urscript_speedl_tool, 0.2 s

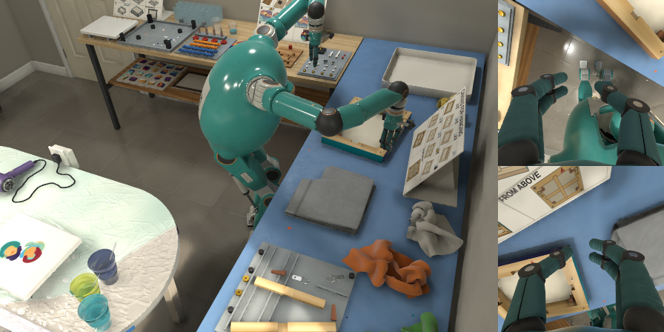R 477 1087 1289, 2 100 -7, -71 -3 -70, 24, tips 0 -21 145, 12 20 146, -12 20 147. L 235 975 1783, 0 100 1, -1 1 -100, 40, tips 0 29 146, 12 -28 147, -12 -28 147. Base. Camera 2027, -4 67 74, 100 7 0

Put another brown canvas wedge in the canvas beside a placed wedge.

speedl(in_tool([0.054, 0.047, -0.007, 0.02, 0.00, 0.03]), a=5) # right
rq_move(206) # right
set_thumb([0.000, 0.000, 0.000]) # right
set_index([0.000, 0.000, 0.000]) # right
set_middle([0.000, 0.000, 0.000]) # right
speedl(in_tool([0.000, 0.000, 0.000, 0.00, 0.00, 0.00]), a=5) # left
rq_move(173) # left
set_thumb([0.000, 0.000, 0.000]) # left
set_index([0.000, 0.000, 0.000]) # left
set_middle([0.000, 0.000, 0.000]) # left
set_base([0.000, 0.000, 0.00])
